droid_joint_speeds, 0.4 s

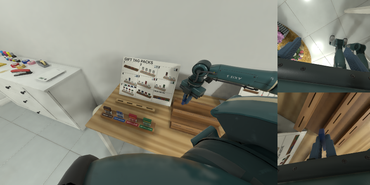R joints 86 100 -93 119 -93 83 109, 302 -459 134, 0 0 -100, -100 0 0, 11. L joints 85 85 -76 120 94 -98 36, 352 378 213, 0 0 -100, 0 -100 0, 110. Torso joints 382. Base. Head -28 42. Camera 103 -39 537, 65 -35 -67, -47 -88 0

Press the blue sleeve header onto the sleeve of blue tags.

[-0.04, -0.16, 0.04, 0.20, -0.03, 0.00, -0.26, 1.00, 0.00, 0.00, 0.00, 0.00, 0.00, 0.00, 0.00, 0.00, 0.000, 0.000, 0.000, 0.000, 0.00, 0.00]
